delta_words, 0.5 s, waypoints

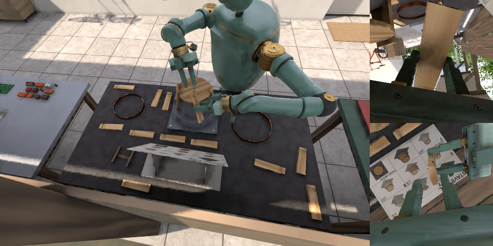R -13 557 539, 24 81 -53, 87 -42 -26, 30. L 21 640 481, -87 42 26, -43 -40 -81, 40. Base. Camera 943, -5 85 53, 100 6 0

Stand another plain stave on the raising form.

R tipaway 0 L right 0 tipaway 0 close 11 B496506553
